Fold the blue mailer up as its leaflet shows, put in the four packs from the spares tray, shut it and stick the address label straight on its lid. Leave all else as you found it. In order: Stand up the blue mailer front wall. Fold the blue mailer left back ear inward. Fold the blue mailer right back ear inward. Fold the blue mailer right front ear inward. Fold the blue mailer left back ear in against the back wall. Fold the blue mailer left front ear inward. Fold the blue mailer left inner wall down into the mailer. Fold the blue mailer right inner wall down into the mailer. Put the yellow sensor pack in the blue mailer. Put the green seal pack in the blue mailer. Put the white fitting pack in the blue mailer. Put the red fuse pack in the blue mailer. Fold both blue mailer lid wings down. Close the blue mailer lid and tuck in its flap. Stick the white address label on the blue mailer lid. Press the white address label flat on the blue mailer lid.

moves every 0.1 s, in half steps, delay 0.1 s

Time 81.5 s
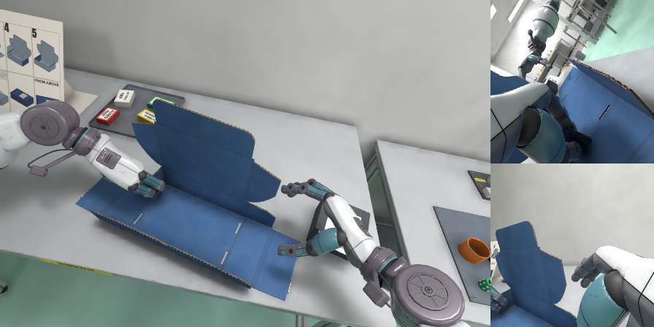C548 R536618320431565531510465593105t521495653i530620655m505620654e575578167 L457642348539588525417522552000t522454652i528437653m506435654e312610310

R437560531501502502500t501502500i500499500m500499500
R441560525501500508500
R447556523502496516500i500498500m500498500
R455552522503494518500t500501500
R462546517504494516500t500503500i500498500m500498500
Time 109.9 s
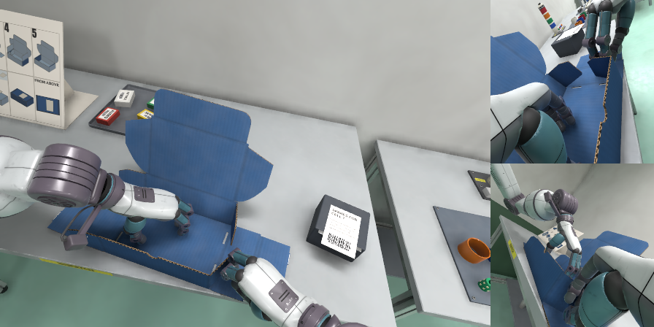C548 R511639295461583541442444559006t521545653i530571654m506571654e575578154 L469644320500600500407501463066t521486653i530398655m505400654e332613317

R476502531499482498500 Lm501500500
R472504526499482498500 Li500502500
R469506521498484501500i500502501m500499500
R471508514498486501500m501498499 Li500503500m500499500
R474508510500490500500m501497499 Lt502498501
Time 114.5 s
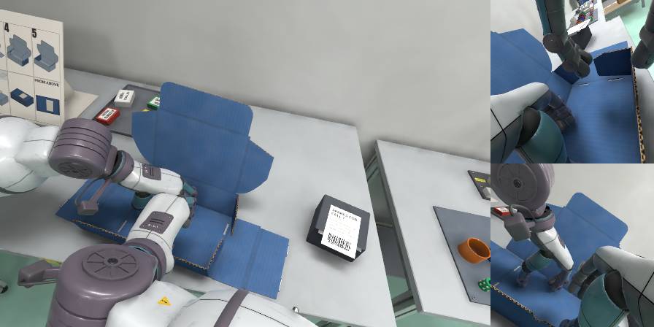C548 R479620306505598520526479594046t521525653i530591655m506591654e569561211 L469644333500600501405500469066t520484653i530397655m506399655e331609318

Lt497502500i500503500
Li500503500
Li500503500
Li500503500
Lt497502500m500497500
R500502504
Li500503500
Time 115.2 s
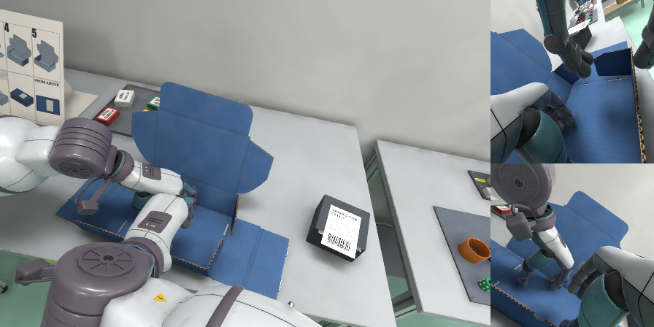C548 R479620306506598520526479594046t521525653i530591655m506591654e569561212 L469644333500600500405500469065t521485653i530399655m506399654e331609318

hold
Lt498502500
Lt498503500
R503506497498500501500 Lm500499501
R507512484493502503500 Lm500500501
R512518476486504503500
R511526478486506503500
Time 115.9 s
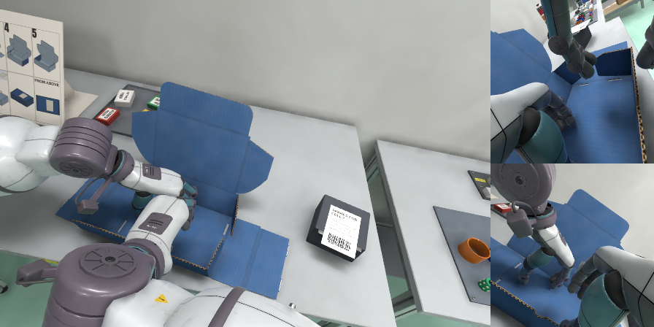C548 R479622304505598517527483595046t521525653i530591655m506591654e569561210 L469644334500600500405500469066t521485653i530399655m506398655e331609318

R508536488489504504500e501506497
R504550499493502503500 Le495504498
R502558506
R502560510 Lm500501500
R498554507 Li501500500
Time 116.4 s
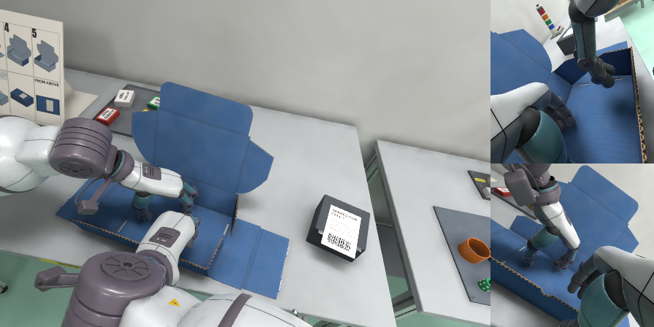C548 R481631302503599510530489595046t521525653i530591655m506591654e569564210 L469644334500600501405501469066t521485653i530400655m506398655e331609319

R500530506
Lt498502500
Li500499500
Rt501503500i500497500m500497500
Rt501505500i500495500m500495500 Lm500501500
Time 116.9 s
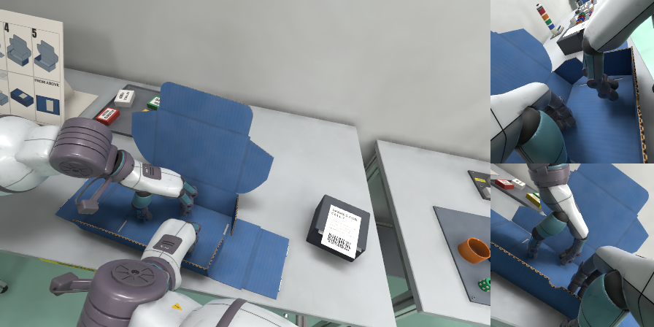C548 R481638302503599510530490595046t521525653i530591655m506591654e569569210 L469644334500600500405500469066t521485653i530400655m506398654e331609319

Ri500495500m500495500 Li500499500
Rt500504500i500495500m500495500 Lm500502500
Rt500503500i500495500m500495500 Li500498500
Rt500503500i500495500m500495500
Rt500503500i500495500m500495500
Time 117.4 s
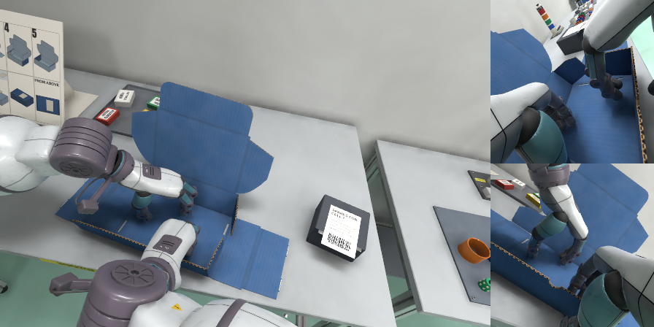C548 R481638302503599510529490595033t522531653i530584655m506584654e569569210 L469644334500600500405500469066t521485653i530400654m506398654e331609319

Rt500503500i500495500m500495500
Rt500504500i500495500m500495500 Li500498500
Rt500504500i500495500m500495500 Li500497500
Rt500504500i500495500m500495500 Lm499503500
Rt499504500i500495500m500495500
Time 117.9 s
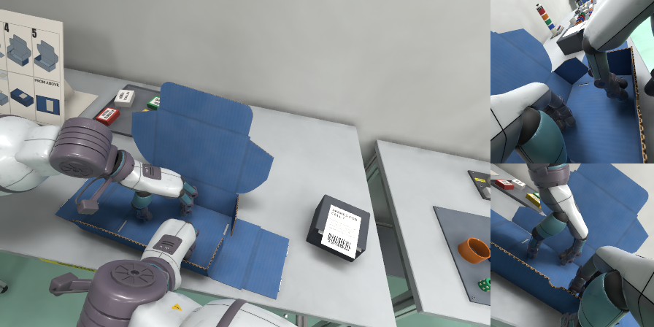C548 R481638302503599510529490595020t522536653i530576655m506576655e569569210 L469644334500600500405500469066t521485653i530399654m506398654e331609319

Rt499504500i500495500m500495500
Rt500504500i500494500m500495500 Lm500502501
Rt500504500i500494500m500495500 Li500499501
Rt500504500i500494500m500495500
Rt500504500i500498500m500496500
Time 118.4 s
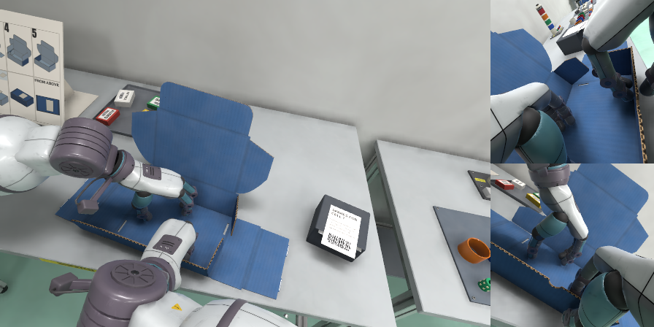C548 R481638302503599510529490595006t521542653i530568655m506568655e569569210 L469644334500600501405500469066t521485653i530398655m505399655e331609319

Rt500505500 Lm501501500
R501504502t500501500i500499499 L494510500t499498501i500502500m501503500
R501510504t501510497i499490497m500496498 L491486499t500497500i500501499m500502499
R501512504t503523491i499481493m501491495 L487466499500500500500t501488499i500508499m500505499
R501510502t505536483i499475488m501488493 L478456500502502495500t502477496i500515498m500508498
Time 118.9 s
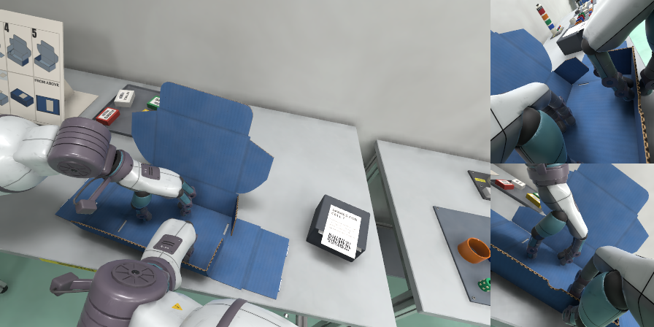C548 R481639303503599510529490595000t521545653i530565655m506565655e569569210 L468644333500600500405500469063t521483654i530399655m506401655e331609319

L460466501503502490500t501477496i500515498m500509498
Ri498476488m500488494 L433478505505504485500t499505501i500498501m500500501
L412486511505506481500t499511503i500496502m500500502
L402490517504506477500t499507502i500499501m500502501
L399496527501506476500t500497500i500508500m500507500e366448443
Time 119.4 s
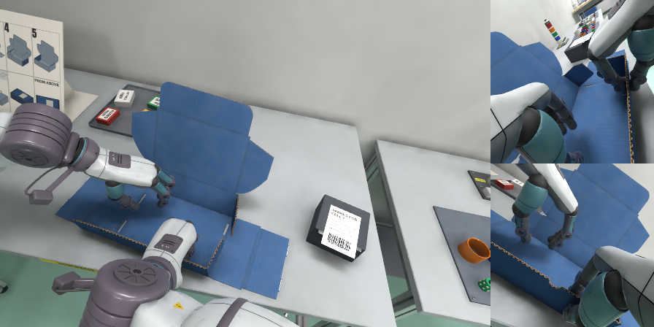C548 R481639303503599510529489595000t521546653i530563655m504563654e569569210 L456635334510599504405511472044t522472653i530407655m506407654e313604314

L398504536497506475500t500495500i500510500m500509500
L401508548495508476500t500494500i500511500m500510500
L408510560492508475500t500492500i500506500m500510500
L425508571492506475500t500490500i500506500m500505500
L450510576493504477500t500491500i500506500m500505500
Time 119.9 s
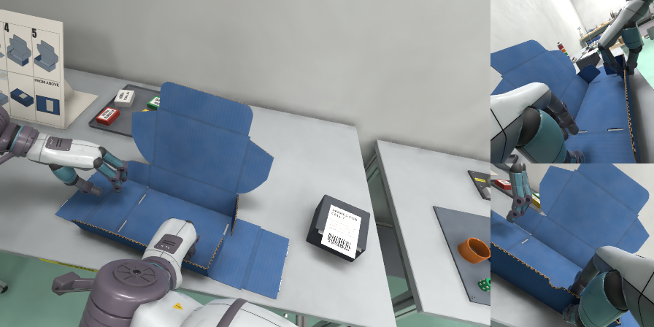C548 R481639303503599511529489595000t521546652i530563655m504563654e569569210 L431635344531595502407531478025t522466653i530420655m506420654e284590299

L476516581490502480500t500497500i500506500m500505500
L496524588485500484500t500497500i500505500m500505500
L510526584484500487500t500498499i500503499m500501499
L521524574485498489500t501489497i500508497m500502498e554552522
L530522555491498493500t500499500i500501500m500502500
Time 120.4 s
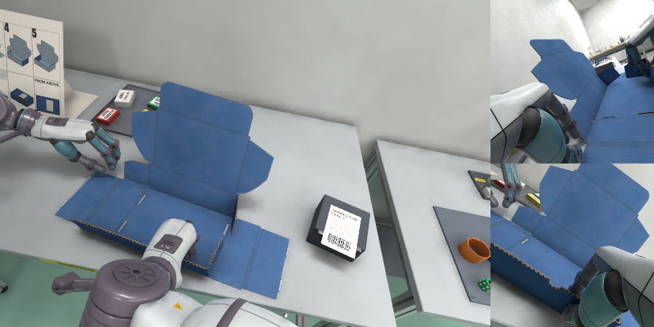C548 R481639303503599511529489595000t521546653i530563655m504563654e569569210 L425639364547588492413544476009t522457653i530428655m506427654e287598298

L541516538497498497500t499500500i500501500m500500501
L543510522t500492497i500505498m500503499
Rt504535484 L528504510t500503501i500498500m500500501
Lt500503501i500498501m500499500
L498502501500500500500t501497500i500502500m500501500
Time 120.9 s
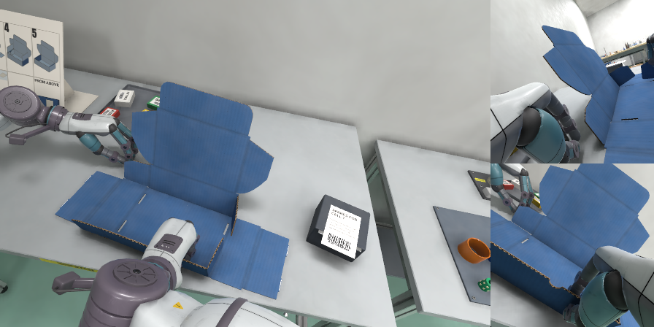C548 R481639303503599510529489595000t521546653i530563655m504563654e569569210 L434642373550586488415546473000t522450651i530433653m506430653e298606303

Lt501486496i499510497m500505498
L500502500i499509497
Lt499506502i500495501m500498501
L502500499
L520502496e512496504
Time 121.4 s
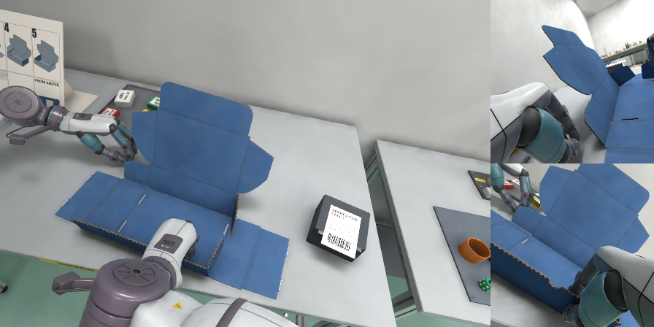C548 R481639303503599510529489595000t521546653i530563655m504563654e569569210 L434642373550586488415546473000t521449651i529433653m506432653e298606303

L542504492i500498501
L552504484
L547506477
L517492467504502500500
L484480455506506500500
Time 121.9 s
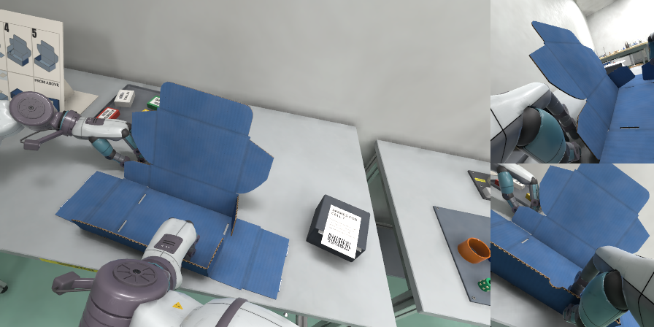C548 R481639303503599510529489595000t521546653i530563655m504563654e568568210 L443643370550586488415546473006t521455653i530429655m506429654e303607305

L465478456510508498500
L468482463510510498500
L480486467510512498500e473486485
L489486466510512498500
L497488460510512498500
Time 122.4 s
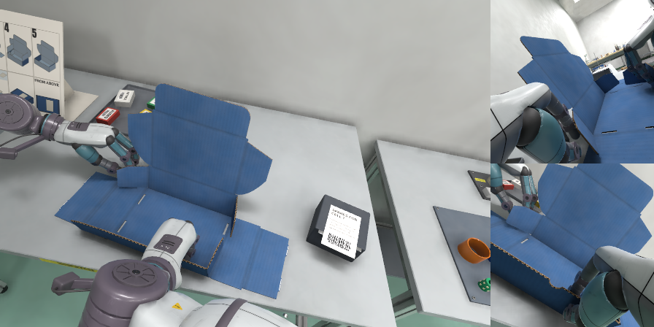C548 R481639303503599510529489595000t521546653i530563655m504563654e568568210 L437638359550586491414548483006t521455653i530429655m506429654e294603301

L507492452509512496500
L516496453509512496500
L524498458509512496500i501500500
L534498465511510496500
L540502471509510496500e522514511
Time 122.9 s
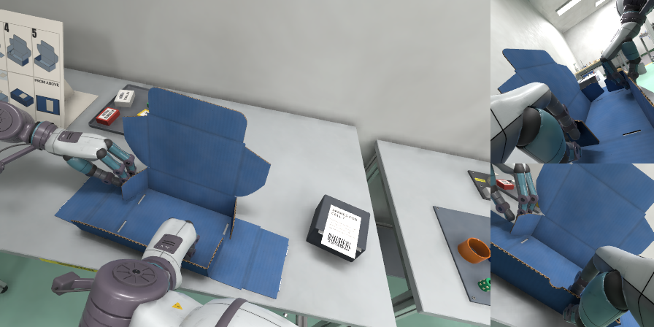C548 R481639303503599510529489595000t521546653i530563655m504563654e568568210 L440636348551586495414551497006t521455653i530429655m506429654e292603298

L541504477508508499500
L537506485506506500500
L531506492504504499500i499500500
L526508496
L516504498m500499501
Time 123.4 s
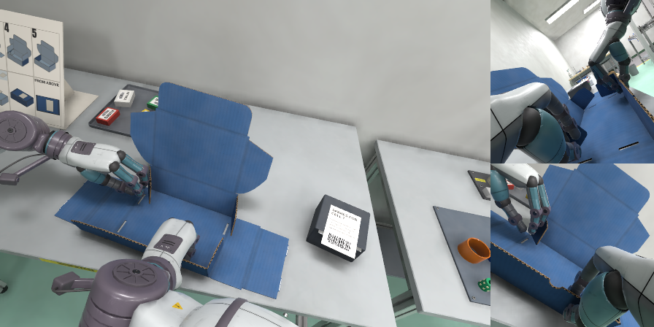C548 R481639303503599510529489595000t521546653i530563655m504563654e568568210 L449637343553585497415553506005t521455653i530429655m506429654e297607301

L506502500
L491498504
L478496504m500499501
Rt503535484i498475488m503487493 L467496509496498501500m500499500
L460496514493494503500m500499500
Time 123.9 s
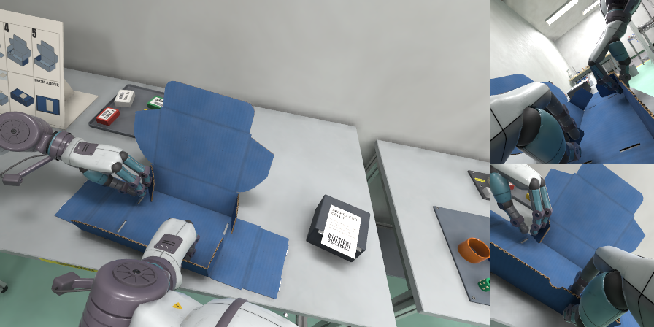C548 R481639303503599510529489595000t521546653i530563655m504563654e568568210 L449637343553585497415553506006t521455653i530429655m506429655e297607301

L455494511496492501500
Rm502488494 L451494502499494498500
L465498499m500501500
L485500500502500499500
hold
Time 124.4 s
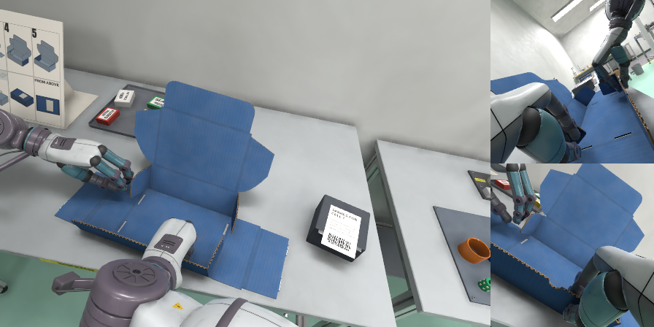C548 R481639303503599510530489595000t521546653i530563655m506564654e568568210 L438636345553585498415553500006t521455653i530429655m506428655e289603296

L501500502500500500500
hold
hold
L483500494501502502500e485482495
L459500484501504504500
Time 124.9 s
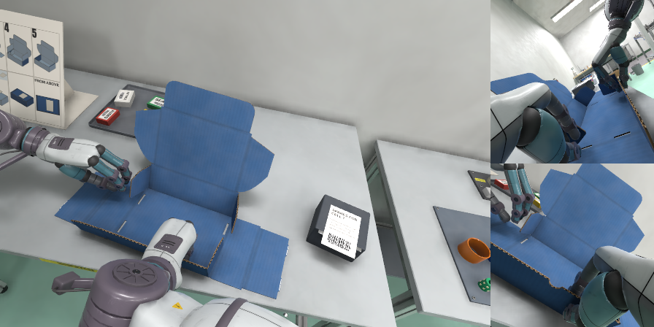C548 R481639303503599510530489595000t521546653i530563655m506564654e568568210 L438635345553585498415553501006t521455653i530429655m506429655e288603296

L438500473500506506500
L429504462498506507500
L427504451494502507500
L431508439488498509500
L439512427486498508500e444420468
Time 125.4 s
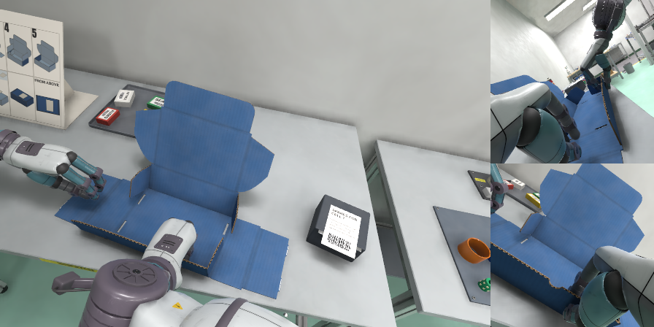C548 R481639303503599510530489595000t521546653i530563655m506564654e568568210 L423636336549587496413549503006t521455653i529429655m506429655e276592289

L453514420486498508500
Rm500489494 L472514419488498507500
L492512421491500506500
L515514429494500502500
L533514442
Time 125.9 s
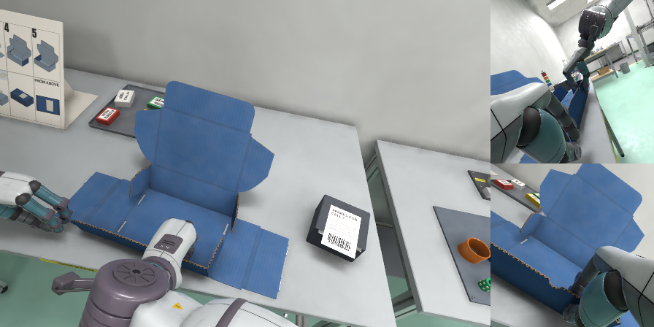C548 R481639303503599511530489595000t521546653i530563655m505564654e568569210 L413639316544589488410544497006t521455653i529429655m506429655e265574282

L541510467
L540504493
L531498513500502500500
L518496523502502499500
L507496534504502499500
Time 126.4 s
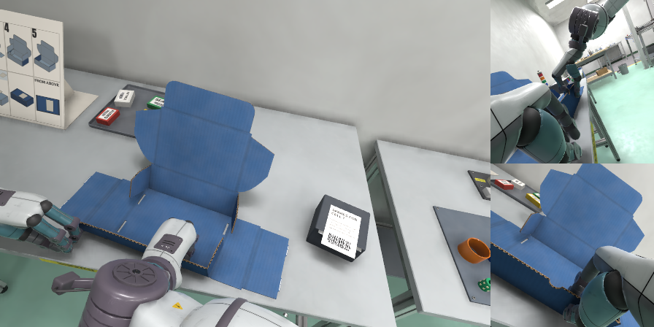C548 R481639303503599510530489595000t521546653i530563655m505563654e568569210 L421641309544589487410543496006t521455653i529429655m506429655e269582284

L504496543504502499500e513512510
L509494550504504499500
L517494549504504499500m500499499
L528496543506504498500
L536494537506502500500
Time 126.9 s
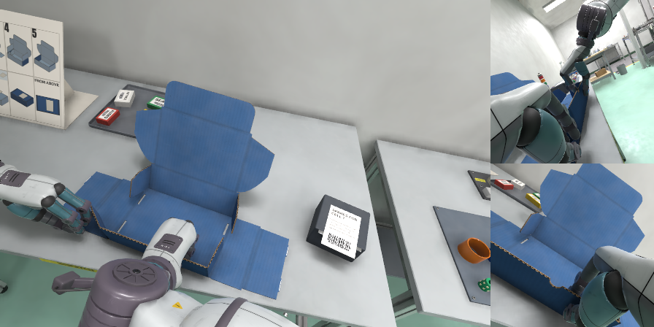C548 R481639303503599510530489595000t521546652i530563655m505564654e568569210 L424639319544589488411545501005t521455653i529429655m506430654e273588287

L542494531506502500500
L547496522506504498500m500499501
L549498515506504498500
L546498508506504498500
L543498500506504498500m499499501
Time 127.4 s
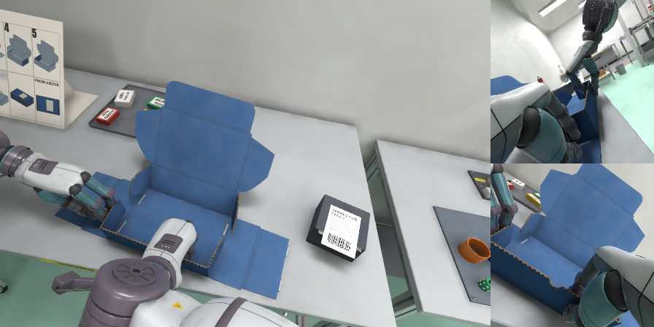C548 R481639303503599510530489595000t521546653i530563655m505564654e568569210 L434638327545589491411546506006t521455653i529429655m506429654e283599293

L541500495506504498500e531516518
L536500488506504498500
L531502486506502498500
L519502488m501501499
Li501498500
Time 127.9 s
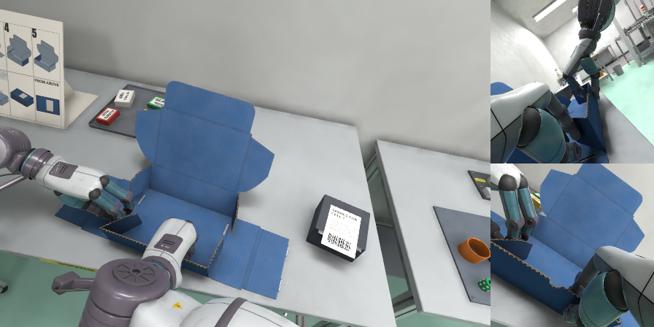C548 R481639303503599510530489595000t521546653i530563655m505564654e568568210 L444638325547588494413547511006t521455653i529430654m505428655e290603297

L488500507498500501500
L471500514496498501500
L455500516494496502500
L447500512494496502500i500499501
L447500508494496502500
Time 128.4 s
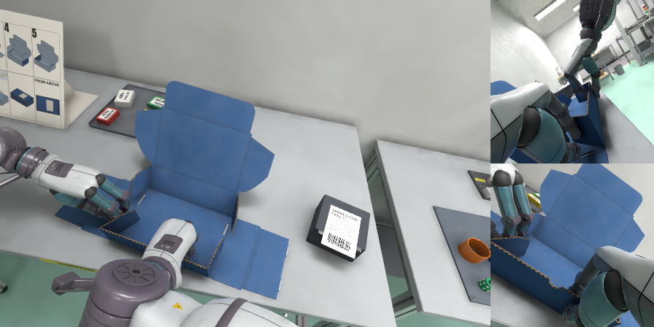C548 R481639303503599511530489595000t521546653i530563655m505564654e568568210 L440638327546588493412547509006t521455653i530428654m506429654e287601296

L453500506494496502500i500501500
L471500503
L488500503
hold
hold
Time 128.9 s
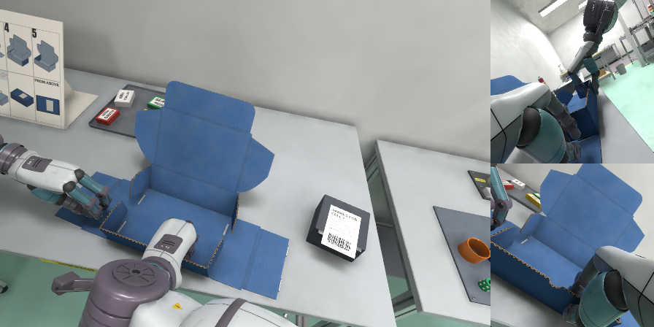C548 R481639303503599511530489595000t521546653i530563655m505564654e568568210 L430637327546589491411546505006t521455653i530429655m506429654e280596291

hold
hold
L490496502501500497500t500503500i499498500m500497500
L479492506502502495500t500502500m500498500
L469490508504502494500t500505500i500495500m500495500
L465490510503502492500t500501500i500499500m500499500
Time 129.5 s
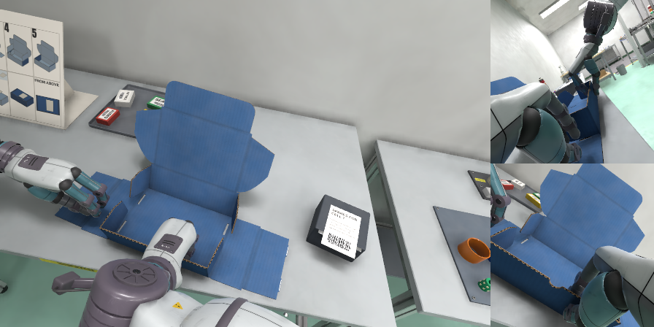C548 R481639303503599511530489595000t521546653i530563655m505564654e568568210 L428636328547588492412547506009t521457653i530427655m506427654e278595290

L461492511503502492500t500504500i500496500m500496500e472476479
R500508500 L459494512503502492500t500502500i500499500m500499500
R500500500496500500500 L457498511503502490500t500505500i500495500m500495500
R501492502490500502500 L457502511501500491500t500501500i500499500m500499500
R504482509486500503500 L454506514501500491500t500504500i500496500m500496500
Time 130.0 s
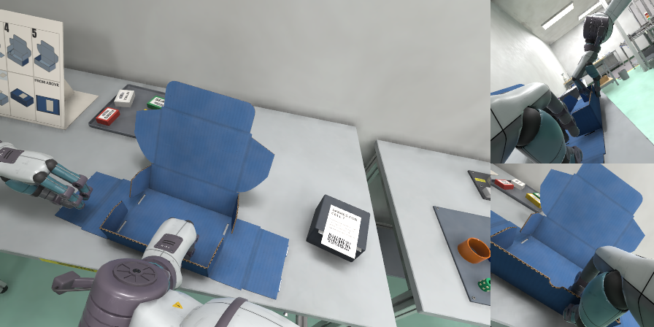C548 R481639303503599510530490595000t521546653i530563655m505564654e568568210 L418634331553585494416553509018t521461653i530423655m506423654e272589284

R505474513483500505500 L455508516498498490500t501501500i500499500m500499500e478486477
R506472515481500506500 L460514514498498490500t501505500i500495500m500495500
R504472516481500506500 L468516511499498492500t500507500i500493500m500493500e489514477
R503476514483500507500i498474487m502488494e496470517 L477520507499500492500t500510500i500490500m500490500e498540473
R503480512487500505500 L483524507498500494500i500493500e502552471
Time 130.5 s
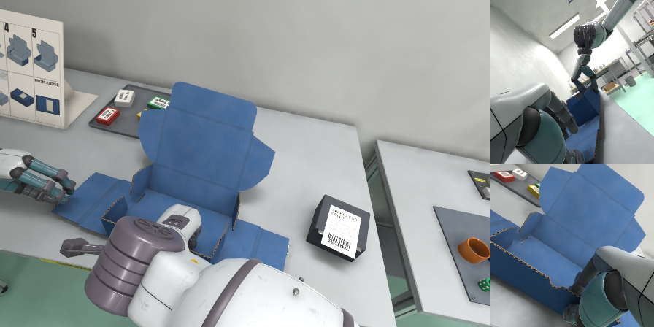C548 R482633305499600495530505595000t521546653i530563655m505564654e568562214 L408636334560580495421561508030t521467653i530417655m506417654e266588278

R503484507491500504500 L493516503499500496500
R501492504492500501500
R501496502 L500500500
hold
hold
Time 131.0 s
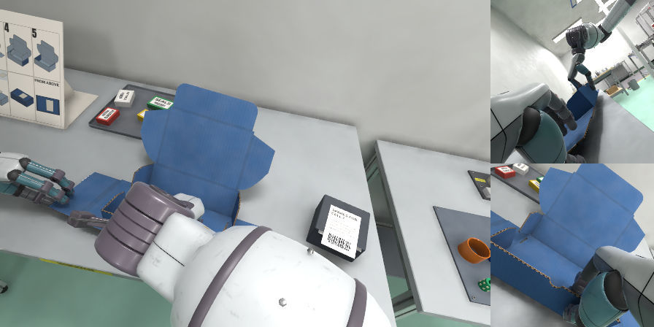C548 R482630307496599487530514594000t521546653i530563655m505564654e567558216 L406639335563578494423563507044t521474653i530410655m506410654e267595274

hold
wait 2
R501500497
R500500496
hold
hold
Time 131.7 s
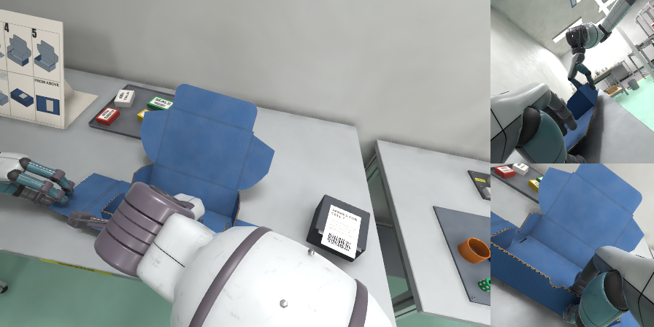C548 R482630306496599487530514594000t521546653i530563655m505564654e567558216 L406639335563578494423563507044t521474653i530410655m506410654e267595274

hold
L516500496
L532498489
L541498488
L536498488
R499502498503500501500 L523498493
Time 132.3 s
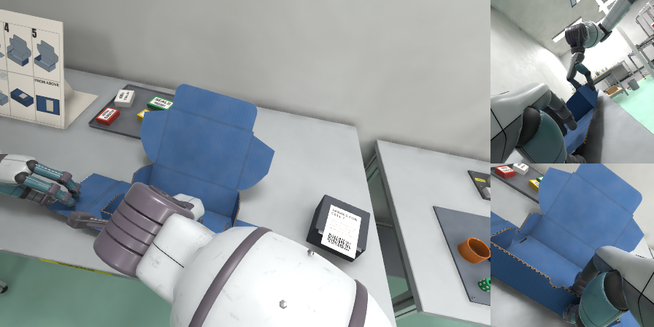C548 R482630306496599487530514594000t521546653i530563655m505564654e567558216 L412639333563578494423563507044t521474653i530410655m506410654e270599276

R499506496504500500500 L509496496
R497512493507500497500 L506490498
R494518491511500496500 L509480496t500499500
R494522490516500496500 L513474499
R495526487519500494500 L515472500501502502500e505484517
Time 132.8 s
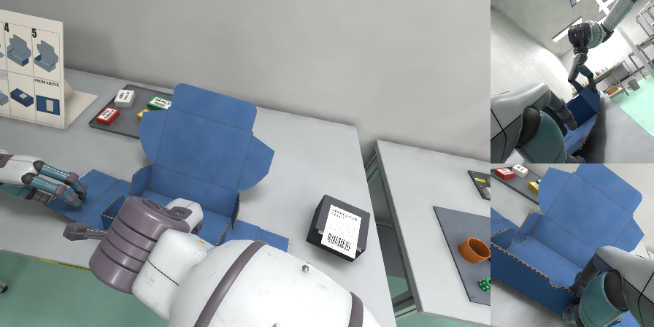C548 R482632305498600493530507595000t521546653i530563655m505564654e568561214 L415636332563578494423563507045t521475653i530410655m506409654e270598277

R497526486519498494500 L517470500t501498500
R497528486517498493500 L522466500501502502500
R496526491515500494500e501522491 L523466499499502503500
R495524493512500497500 L527462502501502502500t500498500
R499516498 L530464501501502502500
